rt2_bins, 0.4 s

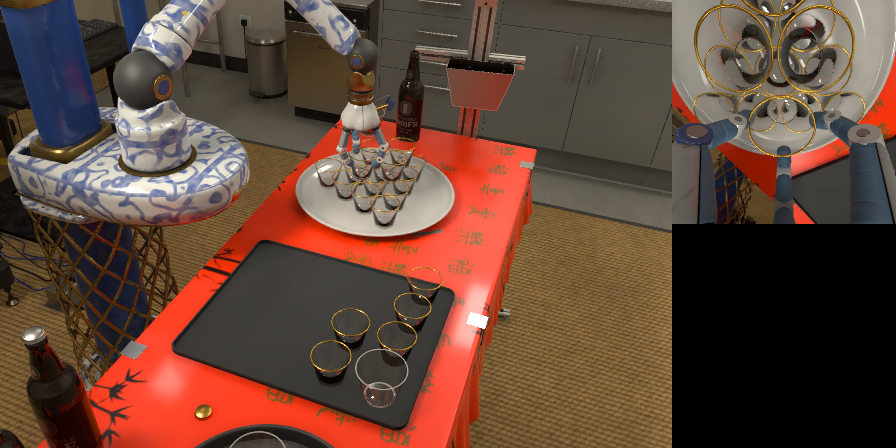R 397 311 139, 1 0 -100, 49 -87 0, 57, tips 0 -45 146, 35 21 146, -21 12 145. Base. Camera 822 -900 865, -30 75 -58, 93 38 1

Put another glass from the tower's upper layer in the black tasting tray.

0 153 64 133 127 129 113 180 128 128 128 128 128 128 128 129 129 128 128 128
